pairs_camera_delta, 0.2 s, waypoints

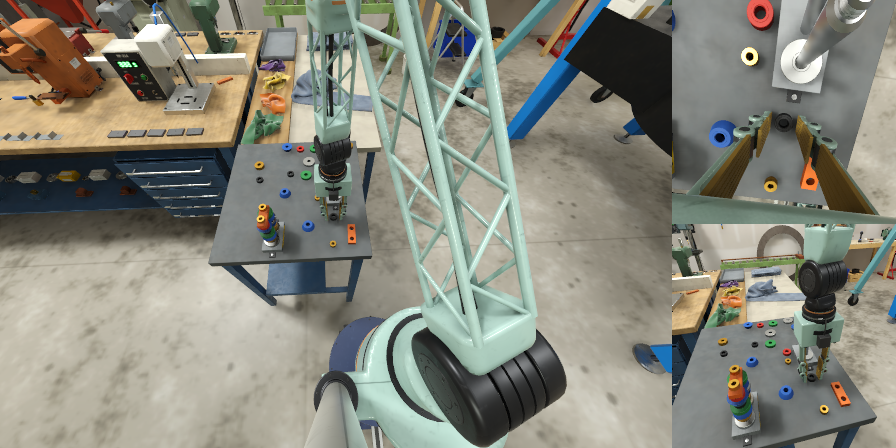R -10 -41 917, 0 52 86, 100 -4 3, 45. Camera 793, 0 -51 -86

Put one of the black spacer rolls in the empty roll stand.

position x=+0 y=+0 z=-1 rotation rx=+0.1 ry=-0.1 rz=+0.0 grip=-23
